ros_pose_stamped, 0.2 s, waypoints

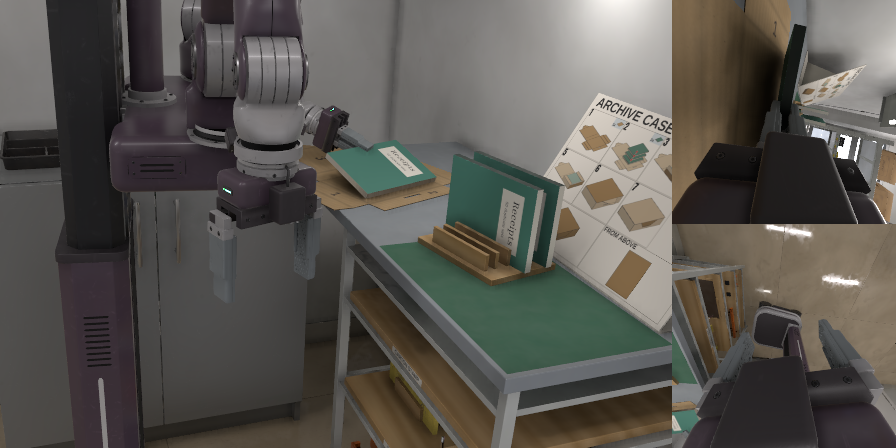R 70 -485 183, 0 0 -100, -89 -45 0, 94. L 405 378 61, 71 -63 -32, 16 -31 94, 13. Base. Camera -29 -1225 552, 21 90 -38, 98 -21 5
right_pose: {position: {x: 0.0700, y: -0.4846, z: 0.1834}, orientation: {x: 0.852, y: -0.524, z: 0.000, w: 0.002}}
right_gripper: {position: 0.0940}
left_pose: {position: {x: 0.4054, y: 0.3777, z: 0.0613}, orientation: {x: 0.761, y: 0.288, z: 0.273, w: 0.514}}
left_gripper: {position: 0.0129}
base: {forward: 0.0000, left: 0.0000, turn_left: 0.000}

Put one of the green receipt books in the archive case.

right_pose: {position: {x: 0.0698, y: -0.4850, z: 0.1833}, orientation: {x: 0.852, y: -0.524, z: 0.001, w: 0.001}}
left_pose: {position: {x: 0.4050, y: 0.3767, z: 0.0556}, orientation: {x: 0.761, y: 0.288, z: 0.273, w: 0.514}}
left_gripper: {position: 0.0279}
base: {forward: 0.0002, left: -0.0001, turn_left: 0.000}
